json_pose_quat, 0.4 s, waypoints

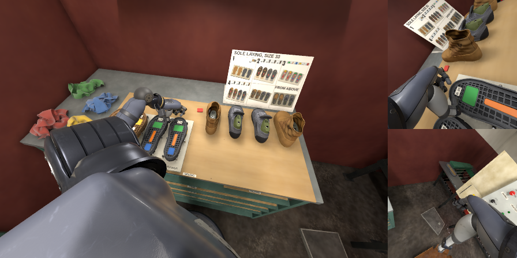R 422 -421 364, 0 0 -100, 91 -42 0, 96, tips 15 -12 123, 21 106 124, 4 106 125, -13 107 122, -28 104 102. L 382 449 85, 4 -6 -100, -99 16 -5, 20, tips 17 -22 107, 17 -71 108, 6 -43 74, -10 -40 66, -21 -39 60. Base. Head 45 53. Camera 102 52 642, 42 42 -80, 70 -71 0
{"right": {"position": [0.422, -0.421, 0.364], "rotation": [0.002, 0.844, 0.536, 0.000], "gripper": 0.096, "thumb": [0.015, -0.012, 0.123], "index": [0.021, 0.106, 0.124], "middle": [0.004, 0.106, 0.125], "ring": [-0.013, 0.107, 0.122], "little": [-0.028, 0.104, 0.102]}, "left": {"position": [0.382, 0.449, 0.085], "rotation": [0.002, 0.646, -0.762, 0.037], "gripper": 0.020, "thumb": [0.017, -0.022, 0.107], "index": [0.017, -0.071, 0.108], "middle": [0.006, -0.043, 0.074], "ring": [-0.010, -0.040, 0.066], "little": [-0.021, -0.039, 0.060]}, "base": [0.000, 0.000, 0.000], "head": [0.780, 0.932]}

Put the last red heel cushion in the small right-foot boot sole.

{"left": {"position": [0.485, 0.450, 0.074], "rotation": [0.041, 0.814, -0.574, 0.082], "gripper": 0.022, "index": [0.017, -0.072, 0.108], "little": [-0.021, -0.040, 0.059]}}
